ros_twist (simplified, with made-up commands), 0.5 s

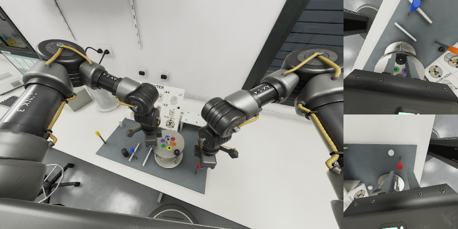R 345 -101 183, 0 0 -100, -100 -3 0, 32. L 413 128 172, 0 0 -100, 98 20 0, 26. Base. Camera 130 9 687, 69 7 -72, 10 -99 0

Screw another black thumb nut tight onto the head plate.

right_twist: {linear: {x: 0.000, y: 0.000, z: 0.000}, angular: {x: 0.00, y: 0.00, z: 0.00}}
right_gripper: {position: 0.032}
left_twist: {linear: {x: -0.001, y: 0.000, z: 0.000}, angular: {x: 0.00, y: 0.00, z: -2.03}}
left_gripper: {position: 0.000}
cmd_vel: {linear: {x: 0.000, y: 0.000}, angular: {z: 0.000}}
